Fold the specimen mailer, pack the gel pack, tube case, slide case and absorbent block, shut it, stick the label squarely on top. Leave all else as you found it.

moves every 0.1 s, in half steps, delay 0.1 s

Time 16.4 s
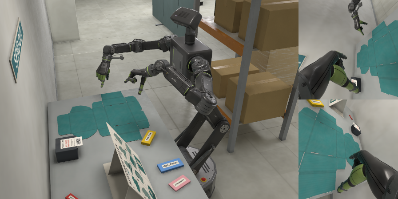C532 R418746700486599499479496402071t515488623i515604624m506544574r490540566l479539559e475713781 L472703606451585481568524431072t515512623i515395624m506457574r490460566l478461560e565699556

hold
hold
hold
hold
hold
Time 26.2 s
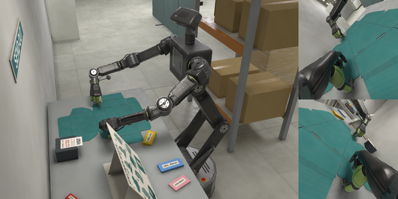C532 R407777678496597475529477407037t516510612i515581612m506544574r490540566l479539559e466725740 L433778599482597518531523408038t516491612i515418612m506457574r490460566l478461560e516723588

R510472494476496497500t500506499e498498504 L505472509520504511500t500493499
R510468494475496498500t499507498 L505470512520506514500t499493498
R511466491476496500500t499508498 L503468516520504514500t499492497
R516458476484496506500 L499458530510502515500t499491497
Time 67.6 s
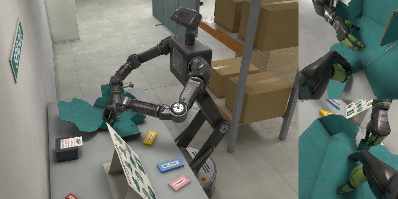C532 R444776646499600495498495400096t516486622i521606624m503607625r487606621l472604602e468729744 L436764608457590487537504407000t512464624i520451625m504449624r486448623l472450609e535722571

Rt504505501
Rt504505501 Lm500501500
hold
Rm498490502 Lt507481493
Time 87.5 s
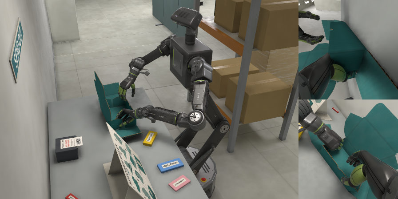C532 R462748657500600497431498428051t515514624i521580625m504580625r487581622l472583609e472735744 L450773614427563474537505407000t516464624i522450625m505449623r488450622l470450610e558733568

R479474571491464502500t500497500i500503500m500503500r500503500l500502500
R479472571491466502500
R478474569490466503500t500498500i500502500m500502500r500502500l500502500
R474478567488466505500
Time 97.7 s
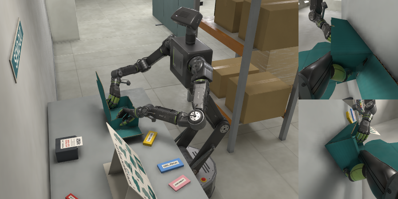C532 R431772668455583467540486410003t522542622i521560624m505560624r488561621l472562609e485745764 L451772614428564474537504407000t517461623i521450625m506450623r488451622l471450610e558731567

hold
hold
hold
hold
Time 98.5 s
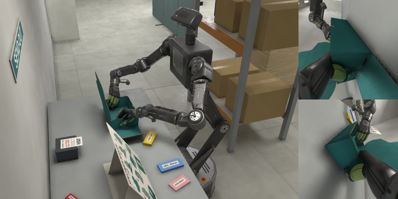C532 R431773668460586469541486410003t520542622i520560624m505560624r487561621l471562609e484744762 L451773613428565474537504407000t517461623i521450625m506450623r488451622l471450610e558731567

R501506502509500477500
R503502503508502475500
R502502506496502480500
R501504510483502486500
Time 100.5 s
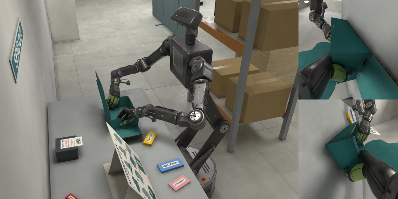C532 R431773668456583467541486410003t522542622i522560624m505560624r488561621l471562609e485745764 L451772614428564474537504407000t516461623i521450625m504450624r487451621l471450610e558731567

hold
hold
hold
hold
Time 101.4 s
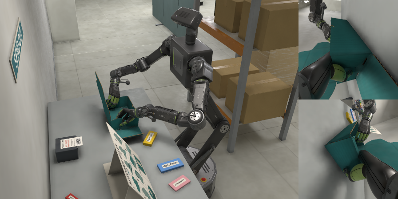C532 R431773668459586469540486410003t521542622i521560624m505560624r488561621l472562609e483744763 L451772614428565474537504407000t516461623i521450625m504450624r487451621l471450610e558731567

R501506502509502477500
R503504503508502475500
R502504506497500479500
R502504509484500485500
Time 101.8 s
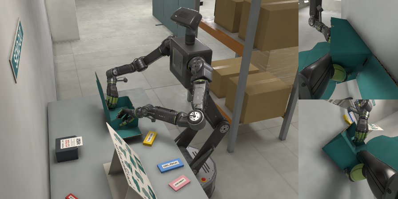C532 R431773668474593474538485409003t520542622i521560624m505560624r488561621l473562609e479741759 L450773613428565474537504407000t516461623i521450625m504450624r488451621l471450610e558731567

R502504511478502490500
R501504510478502490500
R499504508485502492500t503531481r500495498l499496499
R500504506
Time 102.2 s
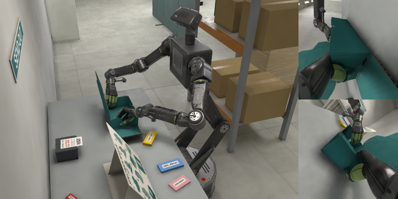C532 R432773669481591463537471412003t519541622i521559624m505560624r488561621l473563610e482743759 L450772614428564475536504407000t516461623i521450625m503450624r487450622l470449610e558731567

R501504502503500500500
R502502499512498505500
R503502497515500505500
R505502496515500508500
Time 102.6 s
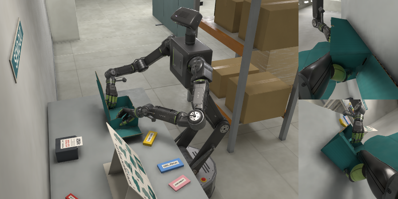C532 R431773669479592468537477410003t519542621i521559624m505560624r488561621l472563609e480742759 L450772614428565474536504407000t516461623i522450625m503450624r487450622l471450610e558731567

R505504496504500517500
R504506499494502526500
R504510502488502532500
R503512500486500530500
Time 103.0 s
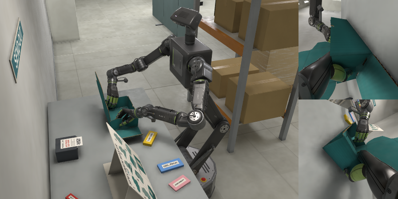C532 R431773669467590472539486409003t520542621i521560624m505560624r488560621l471561609e481742761 L450773613428565475537504407000t516461623i522450625m504450624r488451621l471450610e558731567

R500516500490500522500
R500522500493500516500
R500528500494500518500t500531482l501498500 Lt502464480r501505498
R501532502494498521500
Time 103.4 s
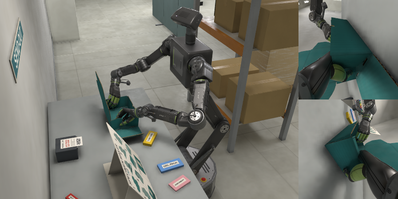C532 R431773668456583467541486410003t522542621i522559624m505560624r488560621l472561609e485745764 L451772614428564474537504407000t516461623i522450625m504450623r488451621l471450610e558731567

R501532502494498518500
hold
hold
hold
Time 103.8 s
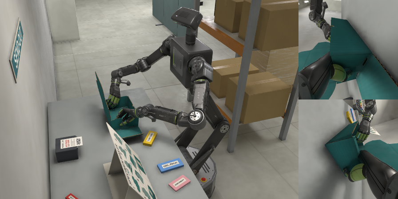C532 R431773668454582467541486410003t523542621i522559624m505560624r488560621l472562610e485745764 L451772614428565474537504407000t516461623i522450625m504450623r488451622l471450610e558731567

hold
Rt499517493i499491497m500496499r500498499l500499500
Rt499500500i500499500m500499500r500499500l500501500
Rt500501500l500499500 L499502498
Ri500499500r500499500l500499500 L500506497
Rt492496502i499503501m499502501r500501500l500497500 L500508494
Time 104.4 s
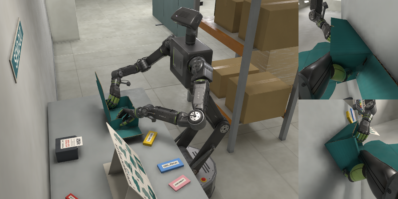C532 R431772668453581466541486410006t523538622i522560624m505560624r488560621l472562610e485745764 L451773613428565474537504407000t516461623i522450625m504450624r488451622l471450610e558731567

Rt492501500i499501500m499501500r499500500l500498499 L499510493
Rt494506499i499498500m499499500r500499500l500498499 L501514492
Rt498508497i500496499r500499500 L501518489
Rl500499500 L500520487
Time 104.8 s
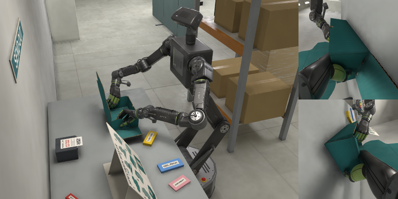C532 R431772668452580465541485410007t516538623i521560625m504560624r487560621l473561609e486745764 L451773613427564475536505407000t516461623i522450625m504450623r488451622l471450610e558731567

Rt499505499
Rt501514495i499494498m500496499r500498499
Rt503527487i499487495m501493497r500496499l500497499
Rt504536479i499481492m501490496r501495498
hold
Rt504536480m500490496
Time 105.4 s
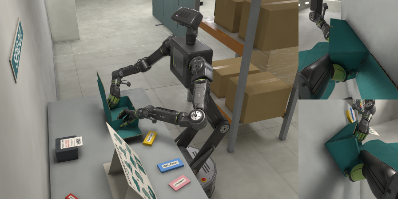C532 R431772668452580465541486410003t516540623i521558624m504559624r488560621l473561609e486745764 L452773613427564475536505407000t516461623i521450625m504450623r488450622l471450610e558730567

hold
Rt504536479
hold
hold
R497502500500500500500
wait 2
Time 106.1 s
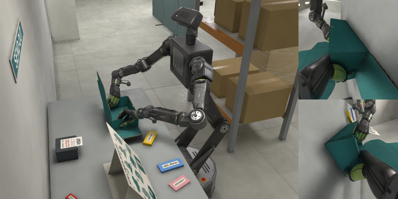C532 R431772668453582467540487409003t516540623i522558625m504559625r488560621l473561609e485745764 L452774613427564475536504407000t516461623i521450625m504450623r488450622l471450610e559730567

Lt505462478i497523488m501508496
hold
R500498500500500500500
hold
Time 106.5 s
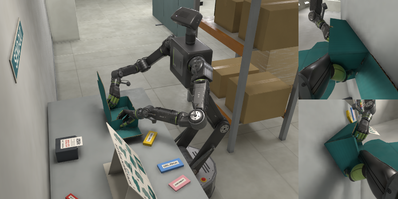C532 R430772668452581466540486410003t517540623i522558625m504559625r488560621l473561609e485745764 L451774612428564475536504407000t516461623i521450625m503450624r488450622l471450610e558730566

hold
R500500500
R500498500500500500500
hold
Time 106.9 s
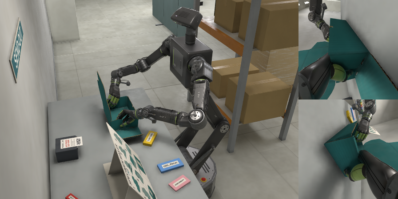C532 R430772668453582467541487410003t517540623i522558625m504559625r488560621l473561609e485745764 L451774612428564475536504407000t516461623i521450626m503450624r488450622l471450610e558730566

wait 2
Rt503532483i498483493m501491496r500496499
Rt501516494i499492497m500496498r500498500l500499500
Rt500499500i500501500m500501500r500501500l500501500
Rt500499500i501501500m500501500r500502500l500502500
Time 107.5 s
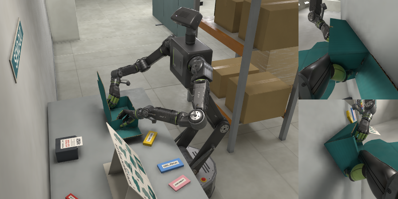C532 R430772668453582467541487410004t517540623i521559625m504559625r488560621l473561609e484745763 L451774612428564475536504407000t516461623i521450626m503450624r488450622l471450610e558730566

R500500500m500501500
hold
hold
Rr500497500 L502518490500498503500
Rt500501499 L504520489498498507500
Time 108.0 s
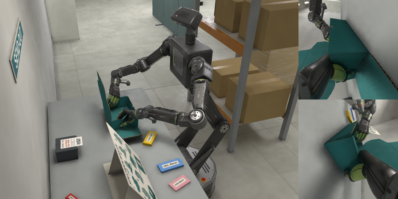C532 R430772668453582467540487409008t517538623i522561625m504561625r488562621l473563609e484745764 L451774612428564475536504407000t516461623i521450626m503450624r488450622l471450610e558730566

L502520487498498510500
Ri499499499m500499499 L504522486498498510500
Rr500498499
Rt498498501i499500500m500499500r500499499l500495500
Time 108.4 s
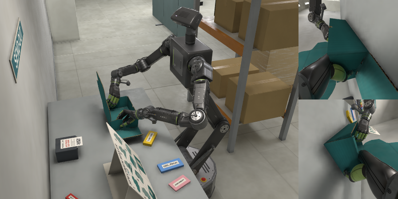C532 R430772668453582467540487410008t517538623i522561625m504561625r488561622l473563609e484745764 L451773612426562474536504407000t516461623i521450625m503450624r487450622l471449610e560731567

Rt499503500i499497500m500498500
Rt500509497i499494499m500497499
R500504500t501511496i499494498m500497499l500498500
R501518502504500502500t500506498i500496499
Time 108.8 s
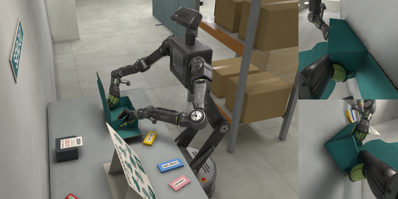C532 R430772668453582467541487410006t516538623i521560625m504560625r488560621l472561610e484745763 L451773612427563474536504407000t516461623i521450625m503450624r487450622l470449610e559731566

R504532502507500502500t500503499i500497499
R504534499510500502500t500501500i500498500l501497499
R503532497511500504500i500498500m501499500r500500501l501498499
R500530497512500505500t501500500i500499500
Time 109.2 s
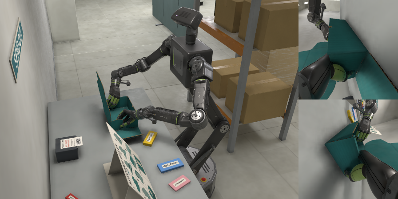C532 R430773667453583469541489409006t515539623i521560625m504560625r488560621l472560610e484744763 L451773612426563474536504407000t516461623i521450625m503450624r487450622l470449610e559731567

R500530494514500507500t501500500
R500530494t500499501i500499500m500499500r500499499l501500500
Rt500499501r500498499
Ri500501500r500499500l500501500
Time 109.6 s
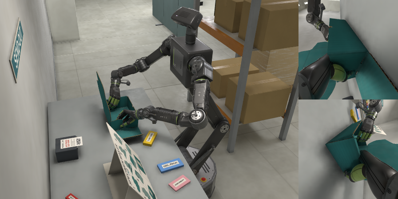C532 R431774667453584474541495409009t515535624i521559625m504559625r488560622l473559609e482744761 L451773612426563474536504407000t516461623i521450625m503450624r487450622l470449610e559731567

Rt500501500
hold
Rt500498500m500501500r500501500l500503500
hold
R499500498500500500500l500502500 L499500498500500500500
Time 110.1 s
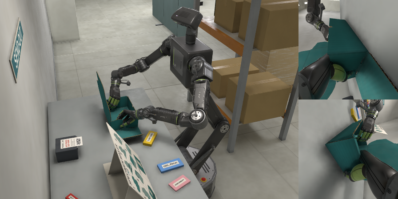C532 R431774667452584475541496409010t515535625i521560625m504559625r488559622l473561609e482744761 L451773612426563474536504407000t516461623i521450625m503450624r487450622l470449610e559731567

hold
L497502497
hold
hold
